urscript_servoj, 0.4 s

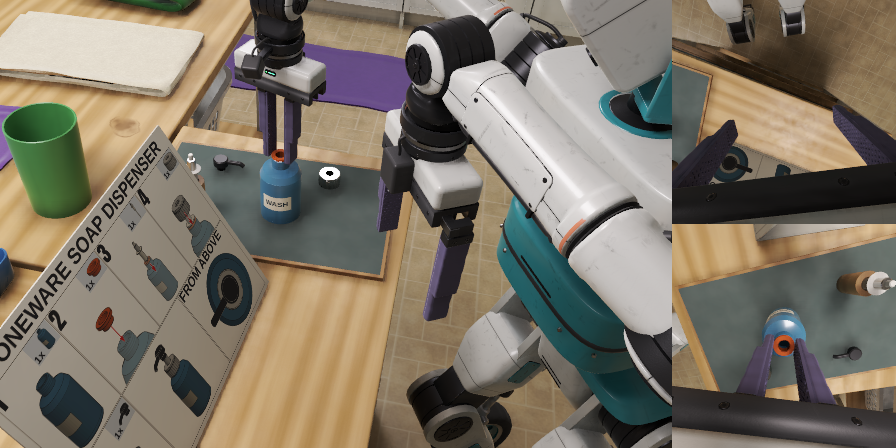R joints 128 62 -117 106 109 -93 -1, 420 -323 140, 0 0 -100, 67 -75 0, 27. L joints 123 21 -87 97 -57 100 -101, 370 51 253, 0 0 -100, 0 100 0, 128. Torso joints 300. Base. Camera 645 520 810, -26 -68 -69, -95 31 6
servoj([2.2419, 1.0775, -2.0385, 1.8579, 1.9013, -1.6194, -0.0135]) # right
rq_move(200) # right
servoj([2.1463, 0.3743, -1.5193, 1.6871, -1.0007, 1.7520, -1.7591]) # left
rq_move(0) # left
set_torso([0.300])
set_base([0.000, 0.000, 0.0000])

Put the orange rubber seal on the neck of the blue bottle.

rq_move(170) # right
